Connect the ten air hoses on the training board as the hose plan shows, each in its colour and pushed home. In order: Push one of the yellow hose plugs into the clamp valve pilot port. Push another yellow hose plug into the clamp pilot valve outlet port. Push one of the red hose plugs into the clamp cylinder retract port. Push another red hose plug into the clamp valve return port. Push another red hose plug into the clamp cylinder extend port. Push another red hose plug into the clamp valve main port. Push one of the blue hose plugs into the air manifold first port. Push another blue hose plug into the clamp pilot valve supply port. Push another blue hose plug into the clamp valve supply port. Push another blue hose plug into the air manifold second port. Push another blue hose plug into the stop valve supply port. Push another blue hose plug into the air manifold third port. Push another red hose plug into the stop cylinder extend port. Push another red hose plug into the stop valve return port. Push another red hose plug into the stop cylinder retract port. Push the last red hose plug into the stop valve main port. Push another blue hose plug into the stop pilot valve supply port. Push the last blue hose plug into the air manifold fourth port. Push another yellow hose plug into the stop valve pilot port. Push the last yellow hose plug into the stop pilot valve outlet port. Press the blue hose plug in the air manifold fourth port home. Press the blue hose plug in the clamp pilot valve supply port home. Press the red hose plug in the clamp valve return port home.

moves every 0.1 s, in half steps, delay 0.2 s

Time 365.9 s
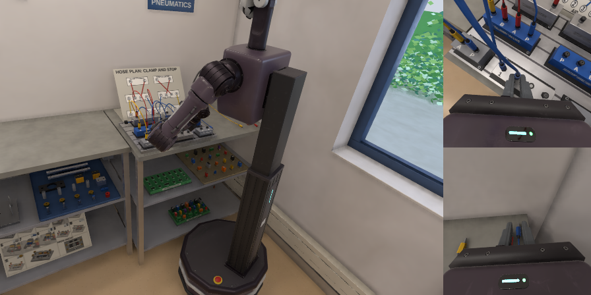C531 R522683756452557567581500558020e582612646 L464679575444579526542500591011e460635484

hold
hold
hold
L499498499
L499496499
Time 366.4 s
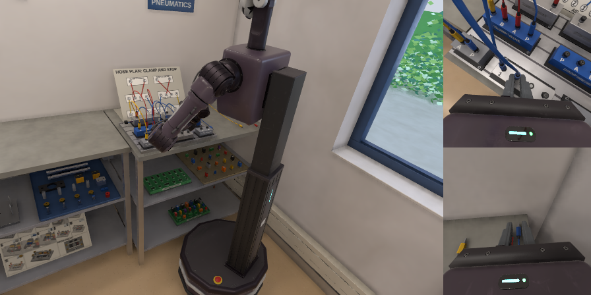C531 R522682756452557567581500558020e582612646 L463679575445579526542500591011e461635484

L500494500
hold
L499492499
hold
L500498497500500500500
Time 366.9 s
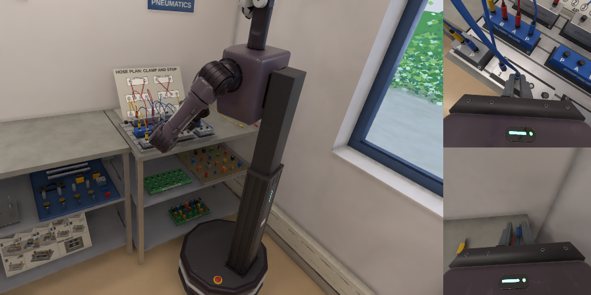C531 R522683756452557567581500558020e583612646 L463678576445580525542500591011e462636483

L500498497501500501500
hold
hold
hold
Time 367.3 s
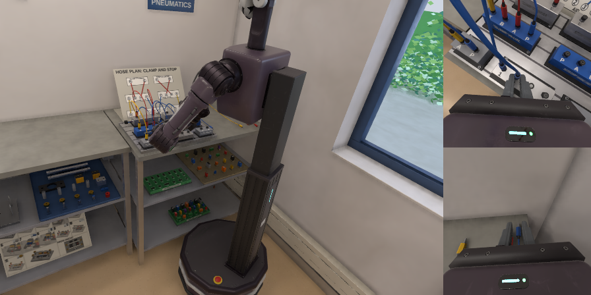C531 R522682756452557567581500558020e583612646 L463678576445580526542500591011e461636483

hold
L499498499501500501515
L499498499501500501511
hold
hold
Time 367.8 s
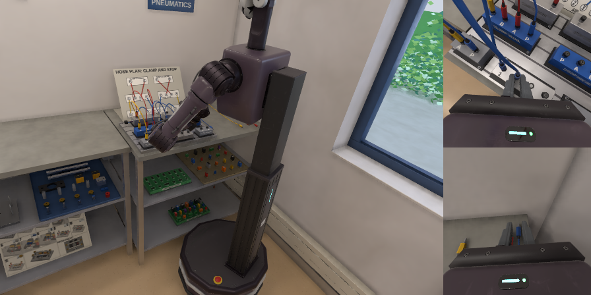C531 R522683756452557567581500558020e583612646 L463678575445579526542500591011e461635483

hold
L507488493
L515474489
L526460487
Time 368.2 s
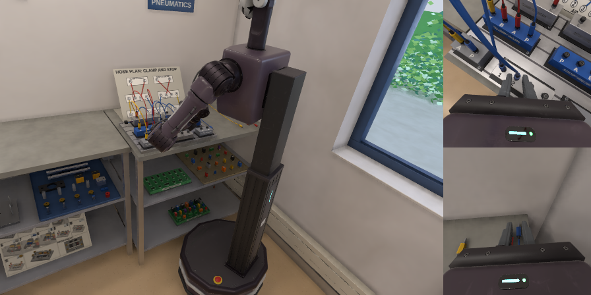C531 R522683756452557567581500558020e582612646 L463678576444579526542500591022e460635484

L532448487
L535448500499510499500
L540456517496524496500
L541468533494532497500
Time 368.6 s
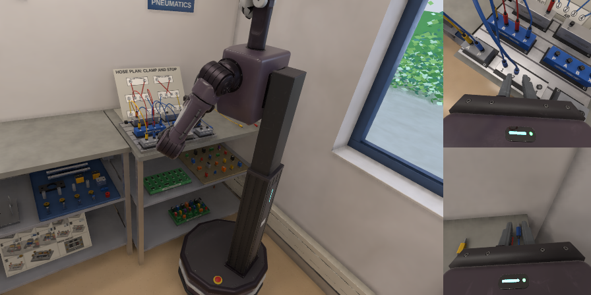C531 R522683756452557567581500558020e583612646 L469669574445579527543500590022e469640481

L539478546494536497518
R500498497 L533484557496536496500
R499500499 L528486566497536497500e533512554
R499502501 L515488576500538500500
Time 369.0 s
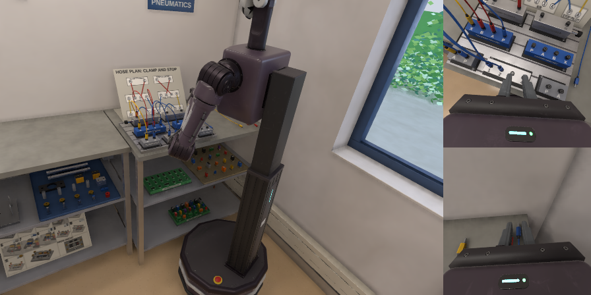C531 R522683756452557567581500558020e582612646 L478662582456582536564502576022e479645485

R497504503 L503492586501538501500
R498506504 L495498586501536501500
R500506503 L497502579503536503500
R500506500 L501504567504538502500
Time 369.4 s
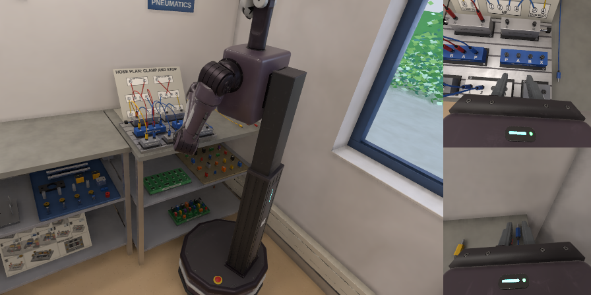C531 R521684757452557567581500558020e580612647 L480661600467583546583502555040e482646498

R499504499 L506504554503538500500
R497506497 L514502542501536499500e463476531
R502508496 L518498532501536499500
R504508496 L519498521501532499500
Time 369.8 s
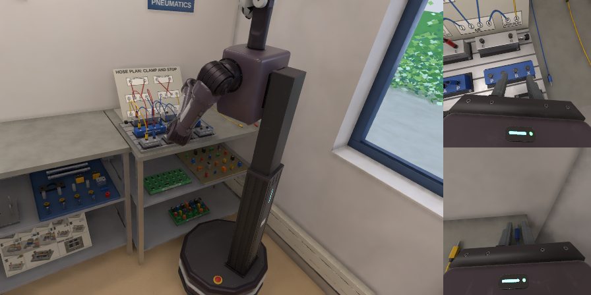C531 R521686758452557567581500558020e575613647 L481662615481582554595503530040e474641507

R503504497 L519498512503528497500
R503502494 L515498508500522497500
R502502490 L510496502500514497500
L506496500501506499500
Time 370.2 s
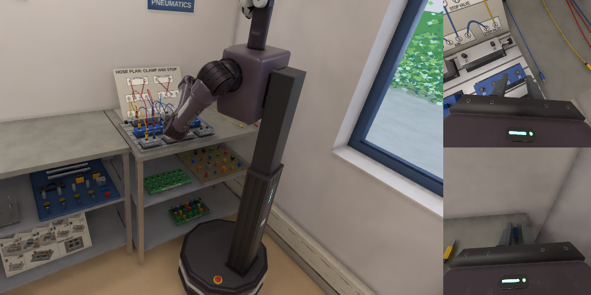C531 R521689759452557567581500558020e569612648 L485662620495582558600501507040e470638511

L503498497500502500500
L500498497
hold
hold
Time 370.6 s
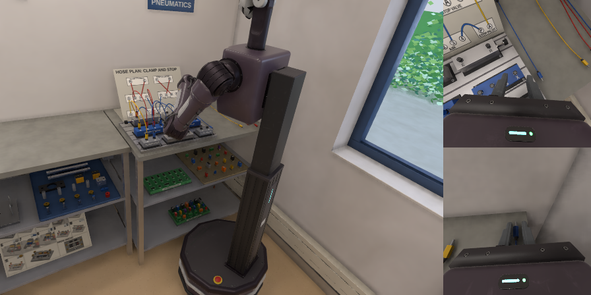C531 R521690759452557567581500558020e568612648 L486662621498582558600500502040e470637512

hold
R502496493
R502498493
R503500492
R502502490
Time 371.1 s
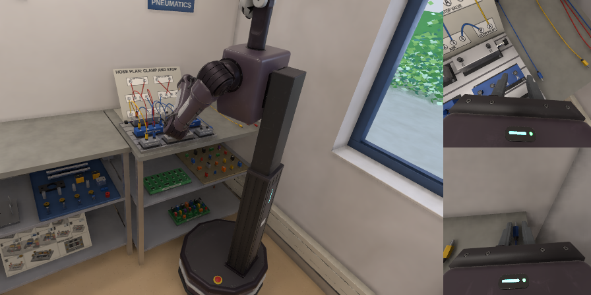C531 R521690759452557567581500558020e568612648 L486662621498582558600500502040e470637513

R502502490
R500500492
hold
R500496492
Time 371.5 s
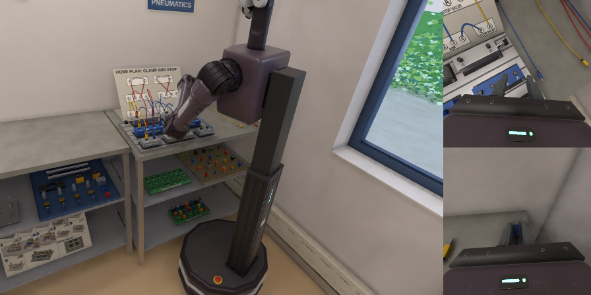C531 R521691759452557567581500558020e566612648 L486662621498582558600500502040e470637513

R502498493
Re482498501
R500494492e507502499
hold
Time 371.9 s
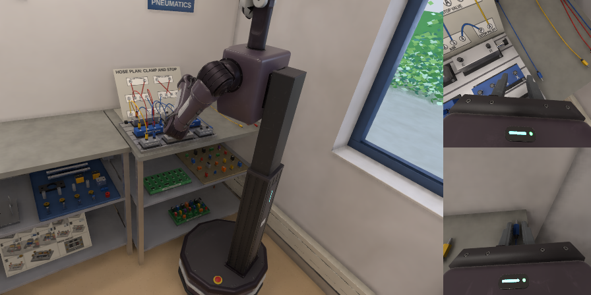C531 R521692759452557567581500558020e562612648 L486661620498582558600500502040e470637513

R502494493
hold
hold
hold
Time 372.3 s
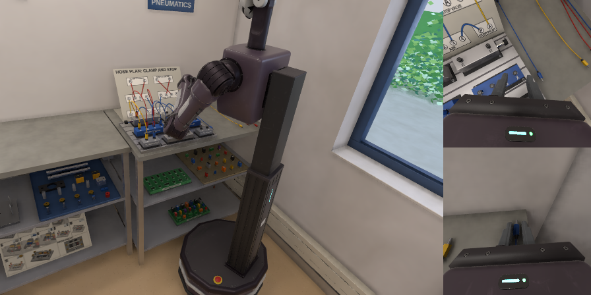C531 R521692759452557567581500558020e563612648 L486661621498582558600500502040e470637513

R500494492500500500503e504502499
hold
R502492493501500499480
hold
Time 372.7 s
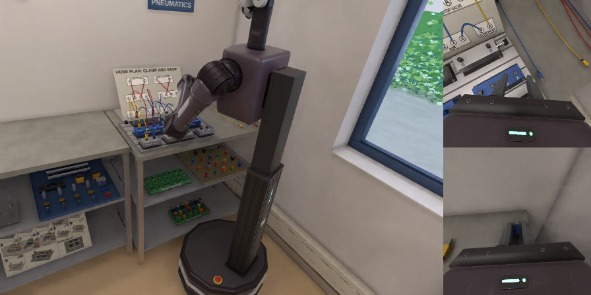C531 R521692759452557567581500558020e564612648 L486662621498582558600500502040e470637513

R500492492500500500500
hold
R503494492
hold
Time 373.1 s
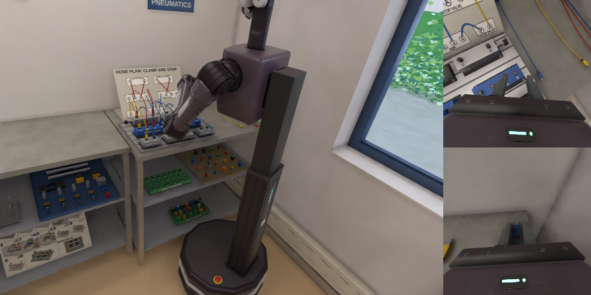C531 R521691759453557567581499558019e565612648 L486661621498582558600500502040e470637513

hold
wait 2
R502484490
R502468487
R503450489
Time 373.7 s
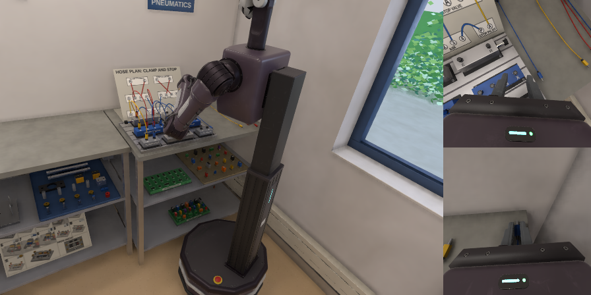C531 R521691759453557567581499558013e565612648 L486662621498582558600500502040e470637513

R500438492501500501500
R502436496503502500500
R503436497504506496500
R506434500507510493500e531488499
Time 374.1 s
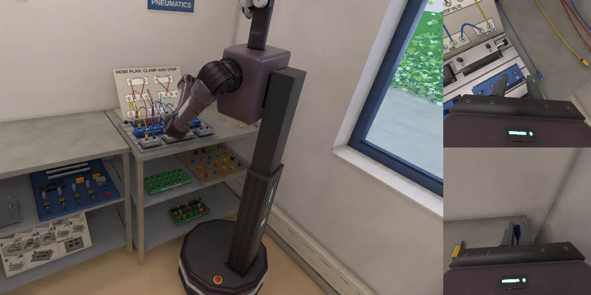C531 R521682758453557567581499558013e580611647 L486661621498582558600500502040e470637513

R506428503512512492500
R504424502515516486500
R506420503516520485500
R506420500518522484500
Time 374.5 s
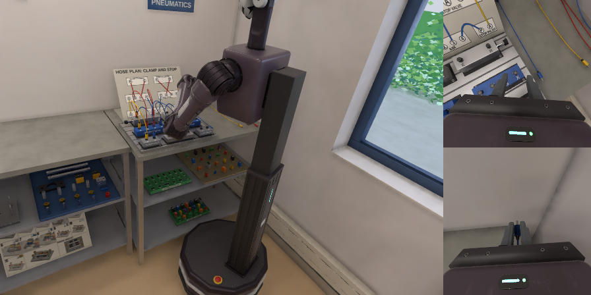C531 R522668758460555573585492552013e589608647 L486662621498582558600500502040e470637513

R506420500516524482500
R504420502515524481500
R506420503515522481500
R506426500512520484500
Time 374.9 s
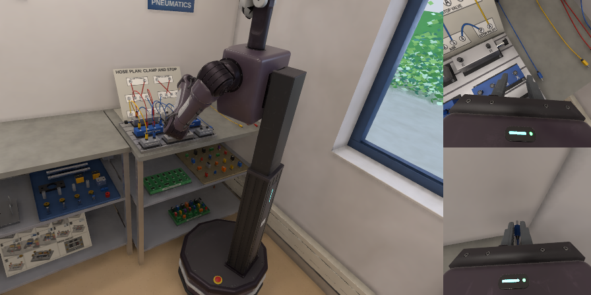C531 R523651759480549585590475536013e593603648 L486662621498582558600500502040e470637513

R507430499509518486500
R506434497507516490500
R504438499505512493500
R502446496501506499500
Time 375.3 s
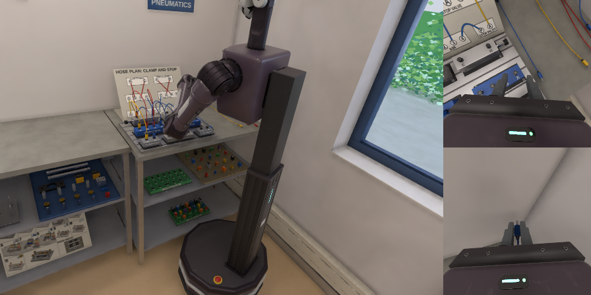C531 R524636761500543590590461519013e590600650 L486662621498582558600500502040e470637513

R503450494498504507500
R509450495497502514500
R510448493496502520500e503506497
R510450491495500524500
